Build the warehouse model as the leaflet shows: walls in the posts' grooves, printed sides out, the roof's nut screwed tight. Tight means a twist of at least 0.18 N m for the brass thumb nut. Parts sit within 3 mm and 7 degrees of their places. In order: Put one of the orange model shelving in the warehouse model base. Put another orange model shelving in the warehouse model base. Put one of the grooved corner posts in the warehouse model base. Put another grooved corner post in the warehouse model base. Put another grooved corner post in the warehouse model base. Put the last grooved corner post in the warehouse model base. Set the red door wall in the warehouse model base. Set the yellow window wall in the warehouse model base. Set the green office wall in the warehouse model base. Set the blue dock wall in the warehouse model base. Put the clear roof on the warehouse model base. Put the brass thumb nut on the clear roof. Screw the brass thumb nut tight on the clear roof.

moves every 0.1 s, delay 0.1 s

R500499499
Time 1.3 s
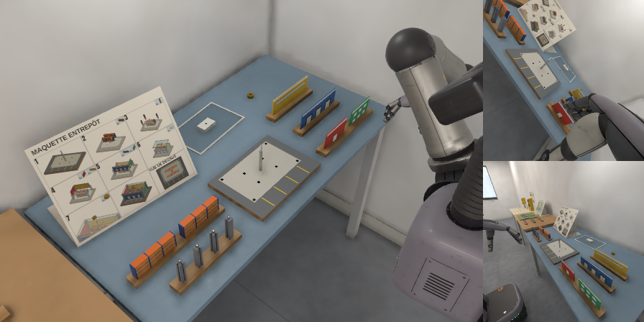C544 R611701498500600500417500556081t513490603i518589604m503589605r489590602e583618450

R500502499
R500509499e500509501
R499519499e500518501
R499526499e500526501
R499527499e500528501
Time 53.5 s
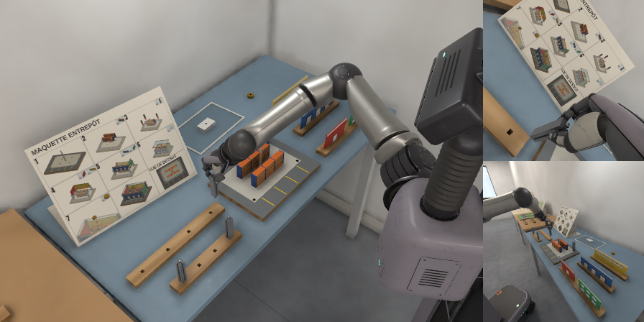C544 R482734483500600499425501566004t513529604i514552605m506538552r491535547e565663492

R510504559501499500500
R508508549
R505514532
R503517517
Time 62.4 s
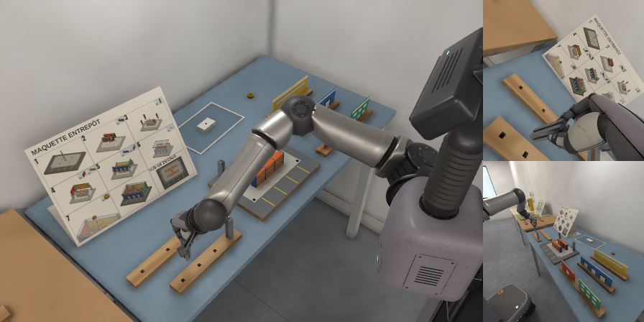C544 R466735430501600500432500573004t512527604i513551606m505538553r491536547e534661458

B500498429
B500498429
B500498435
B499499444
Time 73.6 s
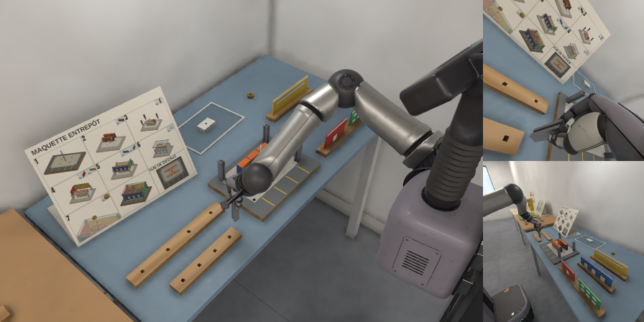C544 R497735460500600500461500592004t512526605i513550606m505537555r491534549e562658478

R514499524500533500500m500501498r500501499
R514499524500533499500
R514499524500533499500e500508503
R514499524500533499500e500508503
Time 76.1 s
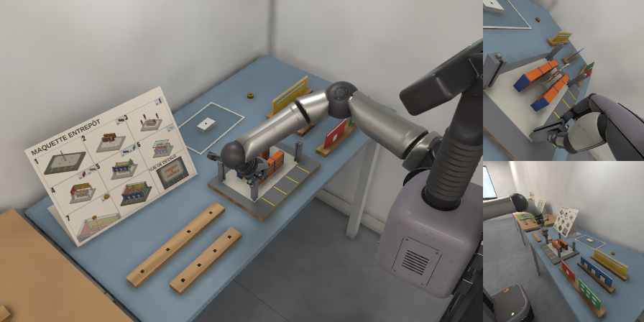C544 R510742484500600498566501575005t513527605i513550606m505538553r491536547e562669481

R500503498
R501503499
R501503499
R501503499
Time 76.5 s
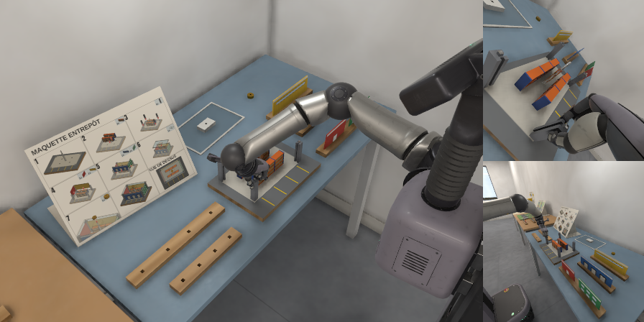C544 R510743484500600498566501575005t513527605i513550606m505538553r491536547e562669481

R500503499
R500502499
hold
hold
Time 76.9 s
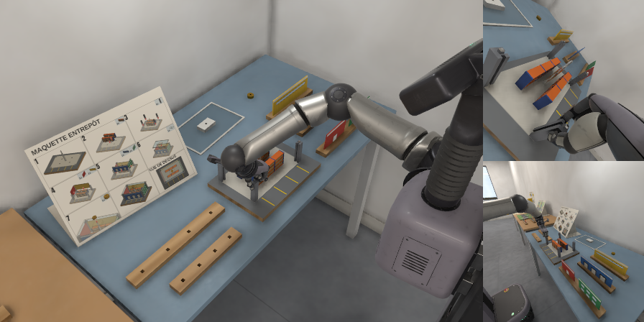C544 R510744484500600498566501575005t513527605i513550606m505538553r491536547e562670481

hold
Rt502509498i501492498
R500498499t500503499i500497499
R500497499t500499500i500501500
R500497499t500498500i500502500
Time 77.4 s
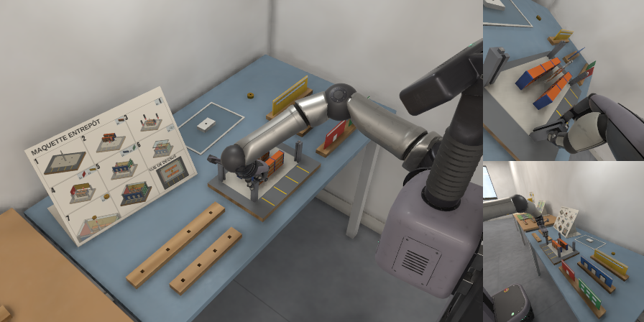C544 R510744484500600498566501575006t513526605i513551606m505538553r491536547e562670481

R500495499t500497500i500503500
R501492499t500496500i500504500
R501482499t500490499i500511499m500499504r500499504
R502471500i500511499m500499503r500497505
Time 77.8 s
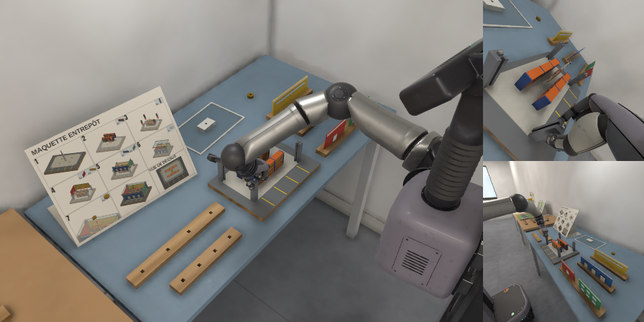C544 R510743484500600499566501575012t513522605i513555606m505538553r491536547e562669481

R504457503500498500500m500499507r500498506
R508448507500495500500t500497500m500499506r500499505
R519452517500487500500m500500505
R530463528501480500500r500500502e546473524
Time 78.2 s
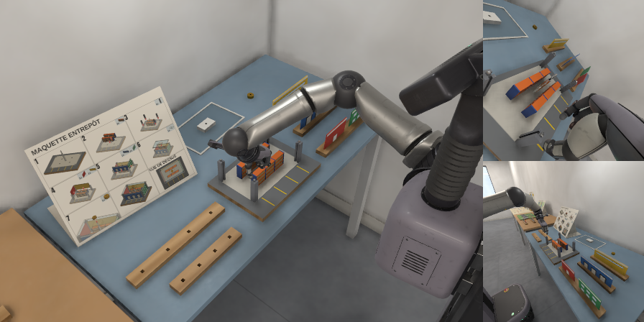C544 R512729486500600499564501577024t513514604i513564605m505536560r491534554e565662482

R540481539501474500500e559482531
R545494544501471500500m500500501e567492533
R547504545500469500500
R547509544500469500500
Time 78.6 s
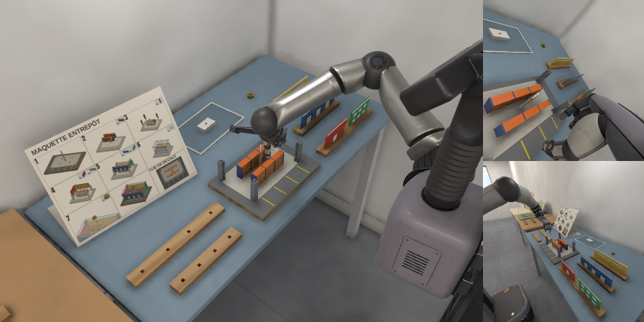C544 R525723499500600499539501592024t513514604i513565605m505537562r491534555e582654491

R548511543500469500500
R548511542500469500500e582522515
R548511542501469500500e586532509
R548511543501469500500
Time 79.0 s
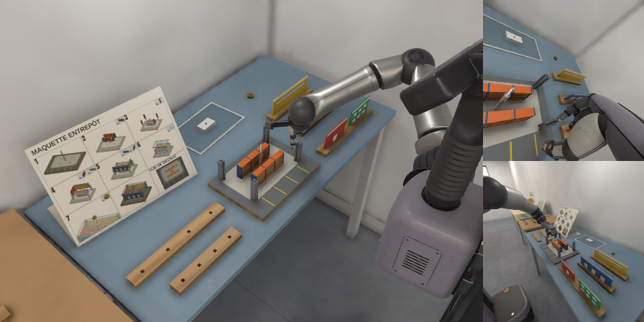C544 R540726514500600499503501600024t513514604i513565605m505536562r491534555e608657498

R547512543501469500500
R546512544501469500500
R546512543501468500500
R546511543501468500500
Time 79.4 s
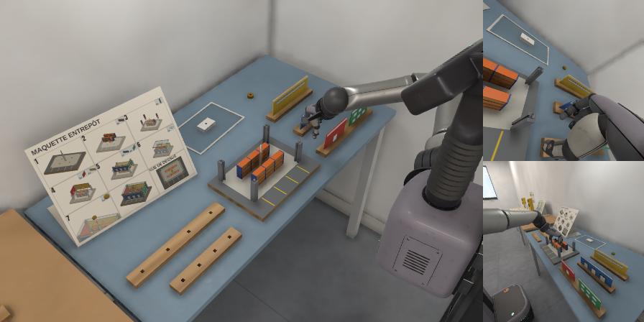C544 R556730529500600499468501595024t513514604i513565605m505536562r491534555e636672497

R547512542501469500500
R546513542501470500500
R542513539501473500500
R535515533501477500500
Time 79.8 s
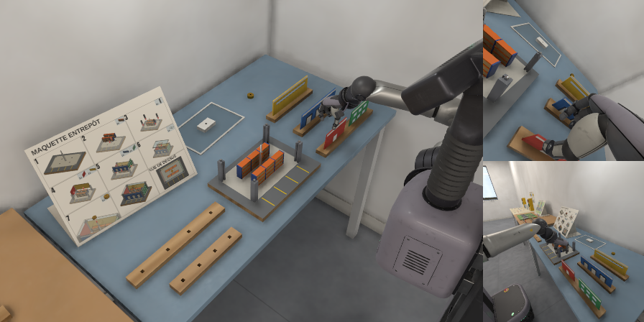C544 R573735544500600499434501575024t513514604i513565605m505536562r491534555e652693487

R523516522501484500500
R513517512
R505512504501496499500
hold
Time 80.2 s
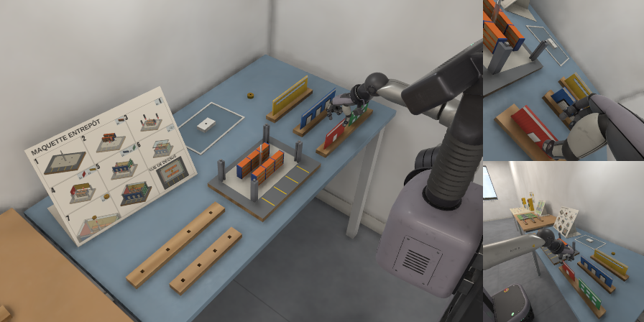C544 R579740550499600499425500566024t513514604i513565605m505536562r491534555e653694486

hold
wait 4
R498500499
hold
hold
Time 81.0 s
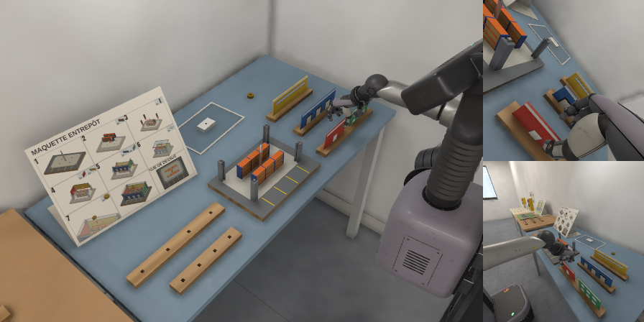C544 R579741550500600500424500565024t513514604i513565605m505536562r491534555e653694486

hold
hold
Rt500498500i500504501m500500503
Rt500490501i502511501m499503518
Rt500482500i504519500m499521535
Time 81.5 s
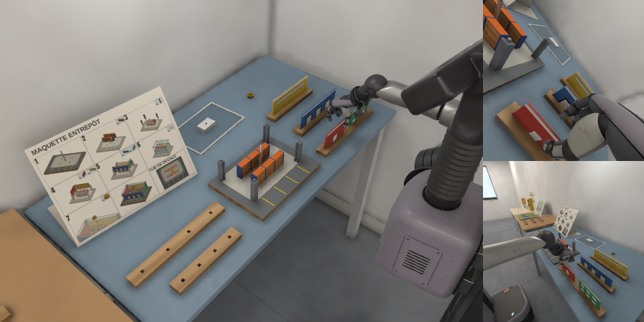C544 R579741550500600500424500565027t513513604i513567606m505536565r491534555e653693486

Rt500480499i505519499m500541537
Rt500485498i505511499m501548523
Ri503506499m501531507
Rm501516500
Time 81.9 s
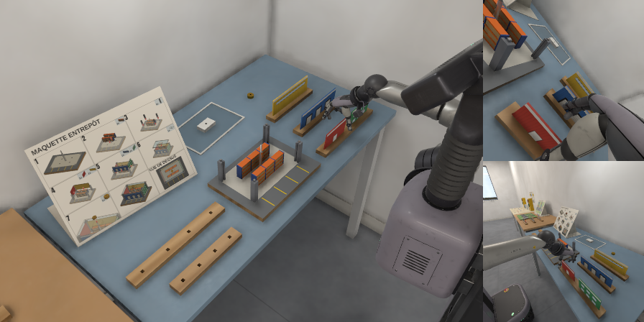C544 R579741550500600500424500565080t513491604i519588605m505580606r491534555e653693486

hold
Rt500503501i500496501m500496500
R500499500t500511501i500488501m500489500
R500500500t500511501m500489500
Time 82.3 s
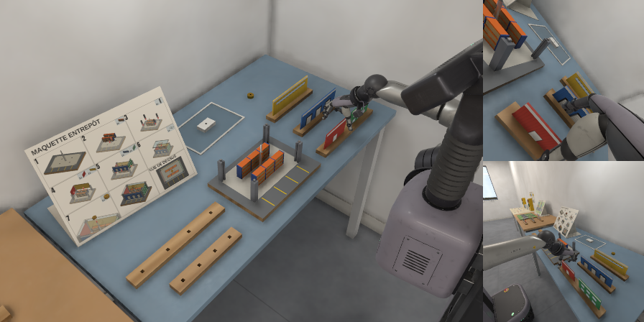C544 R579741550500600500424500565081t513491604i519584606m505585606r491534555e653693486

R500506500t500512500i501493499m500489500
R500513500t500511500i501493499m500488500
R500517499t500512500i500490500m500488500
R500517499t500512500i500489500m500488500
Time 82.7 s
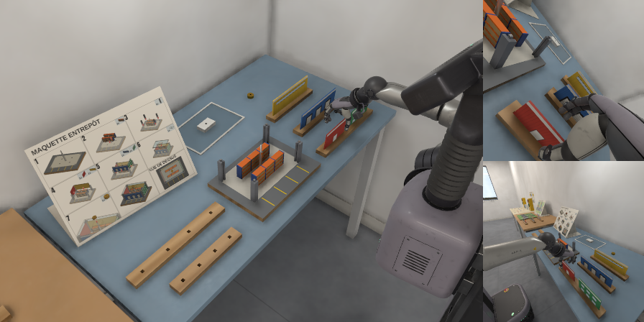C544 R579744550500600500424500565051t513507605i520572605m505570606r491534555e653693486

R499511499t500511500i500488500m500494500
R499505499t500504500i500495500m500494500
Rt500503500i500496500
Rt500502499i500497499m500498499
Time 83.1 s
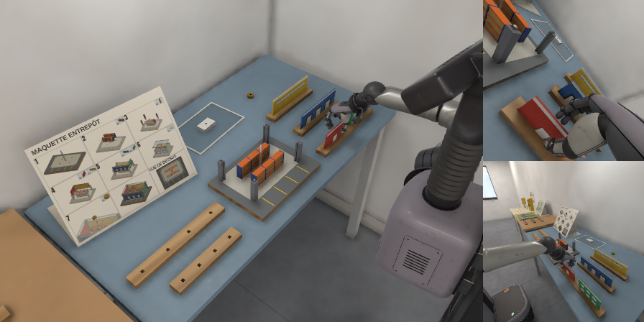C544 R579747550500600500424500565030t513517605i520561606m505560606r491534555e653693487

Rt501510498i499493499m500495498r500500499
Rt500502500i500499500m500500499r500500501
Rt500503500i500496500m500496500r500500501
Rt499501501i500496500m500497501
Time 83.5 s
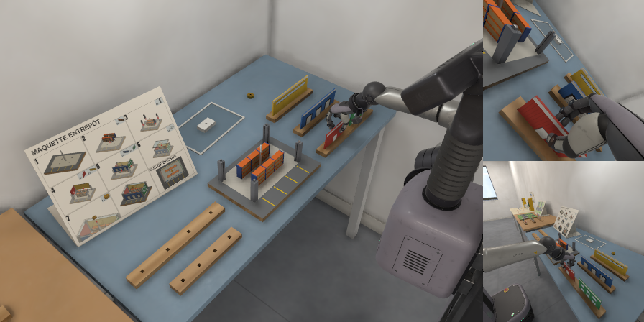C544 R579747550500600500424500565021t513522604i520556605m505557604r491534556e653693487

Rt500503500
Rt500504500i500496500m500496500
Rt500504500i500496500m500495500
Rt500504500i500496500m500495500
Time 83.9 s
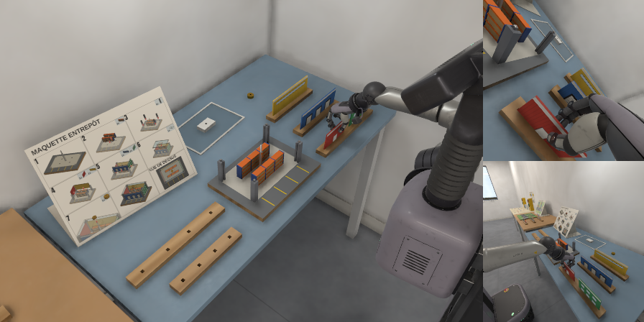C544 R579747550500600500424500565013t513526604i520551605m505552605r491534556e653693487

Rt500504500i500496500m500495500
Rt500504500i500496500m500495500
Rt500504500i500495500m500495500
Rt500504500i500495500m500495500
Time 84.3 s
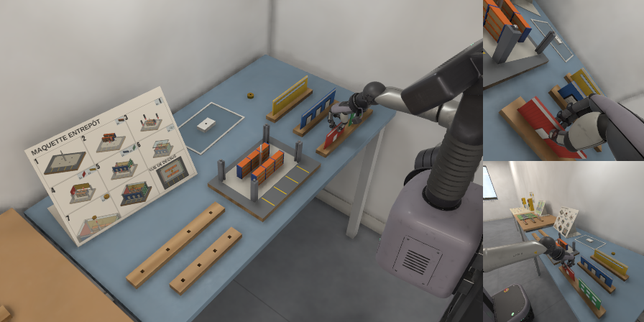C544 R579747550500600500424500565003t513530604i520546605m505546605r491534556e653693487

Rt500502499i500499499m500499499
Rt500506498i499499499m500498499r500500498
hold
Rt500507498i499497499m500497499r500500497
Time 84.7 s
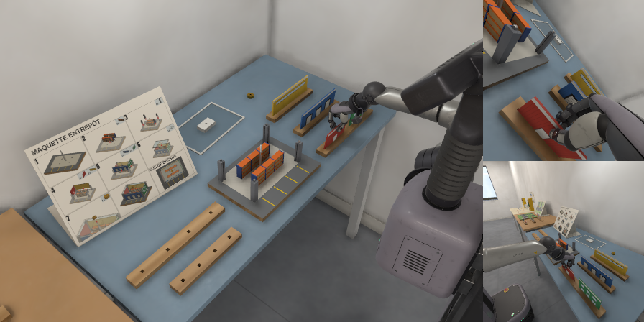C544 R579747550500600500424500565001t513531604i520545605m506545606r491534554e653693487

R500496499
R500489499t501506498r500500498
R500479499i500497499r500500498
R501469500
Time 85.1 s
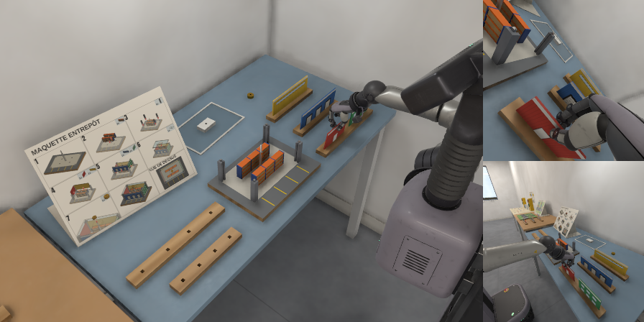C544 R579746550500600500424500565001t513532604i519545605m506545606r491534552e653693487

R500457499500501500500
R497445496500503500500m499496498r500501499
R487441488500508500500
R472445479500515500500
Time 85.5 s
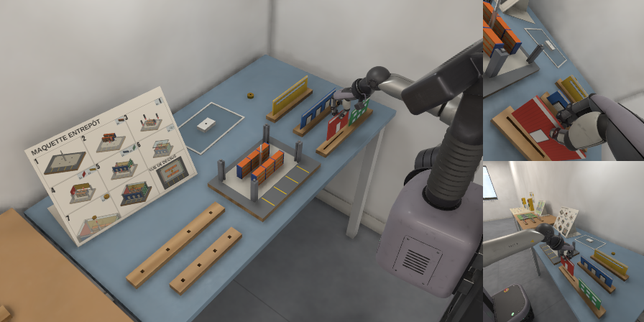C544 R579731550500600500425500566000t513532604i520545605m506545606r491534550e653693486

R458457470500522500500
R447470464500527500500
R443481461500530500500
R441488461500531500500
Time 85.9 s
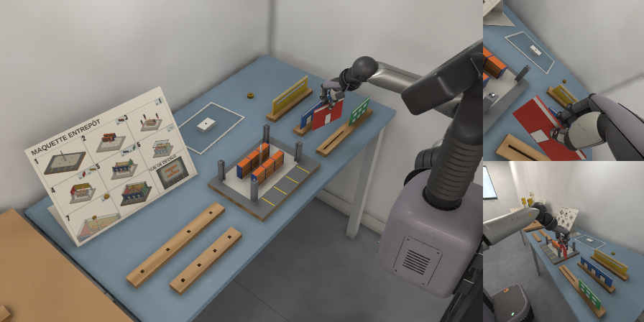C544 R566718540500600500444500583000t513532604i520545605m505545605r491535550e649686490

R441491461500532500500
R441494461500532500500
R441494460500533501500
R442494459500533501500
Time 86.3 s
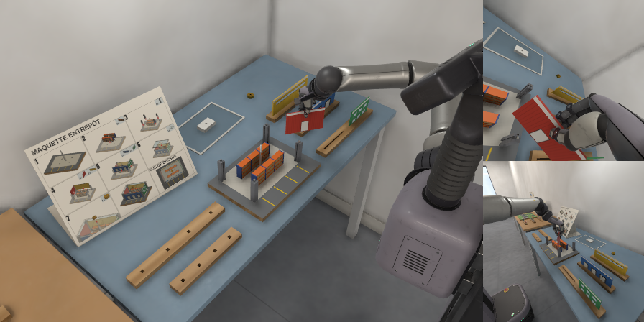C544 R546715528501600499477501597000t513532604i520545605m505545605r491535550e631667498

R442493458500533501500
R442493458501532500500
R442493458501532500500
R442494459501532500500e415496470
